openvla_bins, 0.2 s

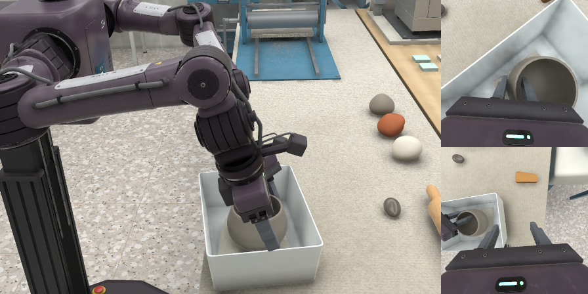R 77 126 821, 34 74 57, 7 59 -81, 68. L 113 141 1115, 37 92 13, -64 36 -68, 30. Camera 721, -5 -88 -48

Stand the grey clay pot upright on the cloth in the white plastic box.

128 128 128 128 128 128 158 128 129 129 128 128 128 1
